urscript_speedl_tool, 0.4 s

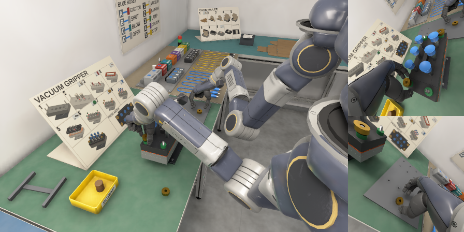R 126 558 885, 0 100 0, -95 0 30, 37, tips 15 21 124, 24 73 125, 6 72 125, -10 41 66, -21 39 59. L -90 476 558, 0 100 0, 45 0 -89, 36, tips 15 -21 125, 24 -72 125, 6 -72 125, -10 -40 61, -22 -41 55. Base. Camera 1411, 0 57 82, 100 0 0

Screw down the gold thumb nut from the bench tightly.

speedl(in_tool([0.000, 0.000, 0.000, 0.00, 0.00, 0.00]), a=5) # right
rq_move(158) # right
set_thumb([0.000, 0.000, 0.000]) # right
set_index([0.000, 0.000, 0.000]) # right
set_middle([0.000, 0.000, 0.000]) # right
set_ring([0.000, 0.000, 0.000]) # right
set_little([0.000, 0.000, 0.000]) # right
speedl(in_tool([0.000, -0.002, 0.000, 0.00, -0.01, -1.20]), a=5) # left
rq_move(160) # left
set_thumb([0.000, 0.000, 0.000]) # left
set_index([0.000, 0.000, 0.000]) # left
set_middle([0.003, 0.001, 0.000]) # left
set_ring([0.000, 0.001, 0.007]) # left
set_little([0.001, 0.002, 0.005]) # left
set_base([0.000, 0.000, 0.000])
